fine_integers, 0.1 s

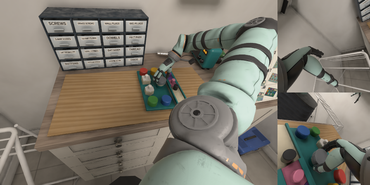R 294 -559 73, 1 3 -100, 34 94 3, 52, tips 14 7 104, 20 71 105, 5 72 105. L 481 201 369, 0 0 -100, -100 0 0, 81, tips 13 10 103, 18 -89 104, 3 -90 105. Base. Head -52 42. Camera 94 -67 491, 39 -58 -71, -78 -62 8
29384,-55945,7318,5462,30839,472,5246,1370,669,10447,2050,7125,10522,509,7224,10534,48065,20125,36902,-22228,22197,20,8060,1269,1031,10332,1784,-8903,10426,340,-8953,10525,0,0,0,-8989,7379

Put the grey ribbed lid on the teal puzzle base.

29372,-55919,7325,5455,30841,469,6679,1266,-60,10446,2049,7953,10522,509,7824,10534,48051,20145,36905,-22238,22208,-6,8060,1268,1031,10332,1784,-8903,10426,340,-8952,10525,3,-3,2,-8968,7370
